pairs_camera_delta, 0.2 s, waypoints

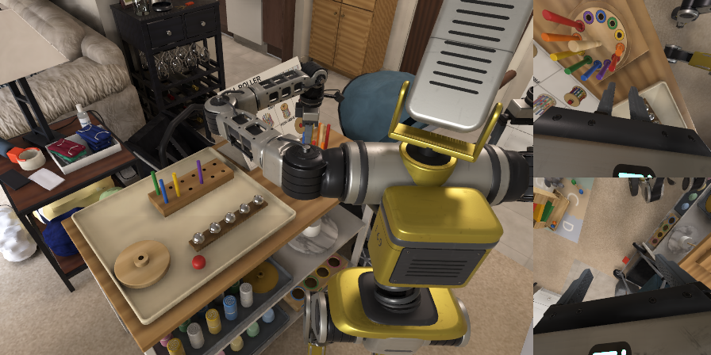R 663 -90 943, 0 74 67, -100 -2 2, 110. L 131 -131 1126, 0 74 67, -7 67 -74, 25. Base. Camera 858, 0 -74 -67

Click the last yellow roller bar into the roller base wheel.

R: position x=+0 y=+0 z=+0 | L: position x=-48 y=+10 z=-8 rotation rx=-0.5 ry=-1.5 rz=-1.3 | base forward=+0 left=+0 turn_left=+0.0
